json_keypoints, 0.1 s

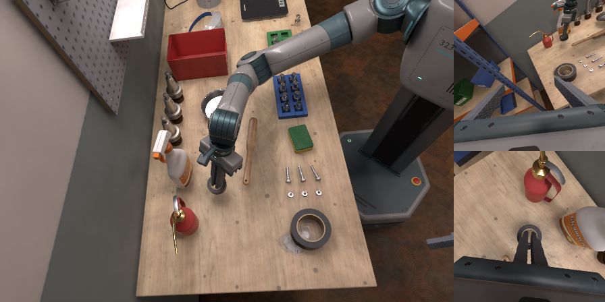R 755 -351 74, 33 0 -95, 0 -100 0, 7. L 652 193 306, 64 -57 -52, -77 -54 -35, 128. Camera 901 -25 917, -26 -40 -88, -68 73 -12
{"right": {"points": [715.7, -351.2, 187.8, 754.7, -337.4, 74.3, 754.8, -364.9, 74.3]}, "left": {"points": [575.7, 260.9, 368.9, 595.5, 153.0, 280.4, 708.9, 232.8, 332.2]}}

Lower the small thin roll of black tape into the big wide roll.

{"right": {"points": [710.9, -332.3, 195.3, 749.5, -314.6, 81.8, 750.2, -348.6, 81.9]}, "left": {"points": [575.6, 260.9, 368.8, 595.5, 153.0, 280.4, 708.8, 232.8, 332.3]}}
